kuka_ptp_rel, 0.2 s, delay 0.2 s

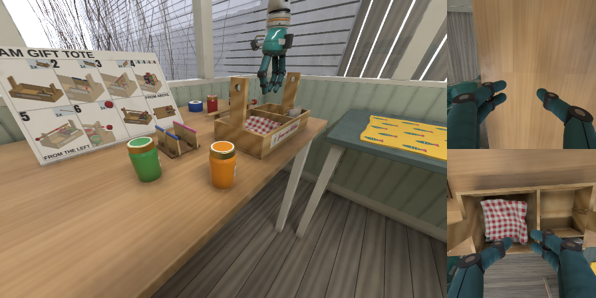R joints 70 93 -64 85 -80 87 -81, 429 -525 162, 0 -1 -100, 0 -100 1, 29, tips 0 -24 145, 12 22 147, -12 22 147. L joints 78 79 -67 111 -85 87 49, 421 297 141, 0 0 -100, 100 0 0, 49, tips 0 34 146, 12 -33 146, -12 -32 146. Torso joints 487. Base. Head -45 30. Camera 172 -64 229, 61 -61 -50, -71 -71 0

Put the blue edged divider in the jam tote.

R: PTP_REL {A1 0.07, A2 0.23, A3 0.24, A4 2.27, A5 -0.06, A6 -0.06, A7 2.10}
R: GRIP(28.7)
L: PTP_REL {A1 -0.08, A2 0.12, A3 0.01, A4 0.00, A5 0.02, A6 -0.08, A7 -0.13}
L: GRIP(49.6)
SET_base({forward 1.8, left -9.8, turn_left 0.00})
